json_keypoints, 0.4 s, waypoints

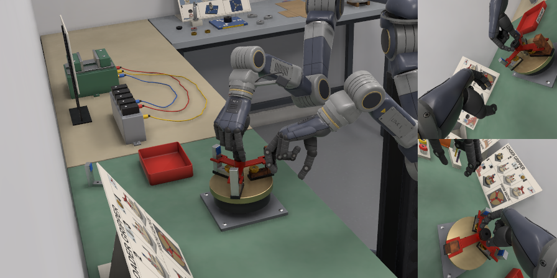R 517 171 1006, 0 0 -100, 70 71 0, 6, tips -4 32 125, 32 62 125, 7 44 70, -10 41 62, -22 40 56. L 470 360 1043, 33 13 -94, -83 51 -22, 46, tips 15 -16 124, 24 -77 125, 6 -77 125, -10 -40 66, -22 -39 60. Base. Camera 921 1373 1673, -24 -87 -44, -95 30 -8
{"right": {"points": [516.6, 170.7, 1126.5, 507.4, 161.6, 1006.5, 525.6, 180.0, 1006.5], "thumb": [-3.5, 32.4, 124.5], "index": [32.0, 62.1, 125.0], "middle": [6.7, 44.5, 69.7], "ring": [-9.5, 41.0, 62.3], "little": [-21.7, 40.0, 55.9]}, "left": {"points": [430.1, 344.6, 1155.3, 442.2, 376.8, 1035.7, 496.8, 343.2, 1050.3], "thumb": [15.0, -16.3, 124.4], "index": [23.9, -77.2, 125.2], "middle": [5.8, -76.8, 125.3], "ring": [-9.9, -40.3, 66.1], "little": [-21.5, -39.3, 59.6]}, "base": [0.0, 0.0, 0.000]}

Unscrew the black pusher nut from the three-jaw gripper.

{"right": {"points": [516.4, 170.8, 1126.5, 502.1, 156.6, 1006.4, 530.5, 185.3, 1006.5], "thumb": [13.7, 23.1, 124.4], "index": [15.9, 71.9, 125.0], "middle": [6.7, 44.5, 69.4], "ring": [-9.5, 41.0, 62.4], "little": [-21.5, 40.0, 55.9]}, "left": {"points": [430.2, 344.7, 1155.3, 442.3, 376.9, 1035.7, 497.0, 343.2, 1050.3], "thumb": [15.0, -16.1, 124.4], "index": [23.8, -77.0, 125.3], "middle": [5.8, -76.4, 124.9], "ring": [-9.9, -40.6, 66.1], "little": [-21.0, -39.2, 59.4]}, "base": [0.1, 0.0, 0.000]}
